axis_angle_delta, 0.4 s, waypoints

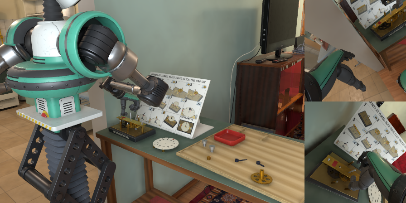R 410 109 925, 6 -4 -100, 100 -5 6, 27, tips 16 17 106, 16 76 107, 6 43 75, -10 40 66, -21 39 60. L 229 382 942, 0 1 -100, -100 0 0, 96, tips 15 12 123, 21 -106 124, 4 -106 125, -13 -107 122, -28 -104 102. Base. Camera -470 -890 1390, 69 66 -29, 68 -73 -5

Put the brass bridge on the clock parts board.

right position: -0.1 0.1 -3.8; rotation: 0.84 -0.16 0.52 0.3; thumb: 0.0 0.0 0.0; index: 0.0 0.0 0.0; middle: 0.0 0.0 0.0; ring: 0.0 0.0 0.0; little: 0.0 0.0 0.0
left position: 0.0 0.0 0.0
base: 0.0 0.0 0.0
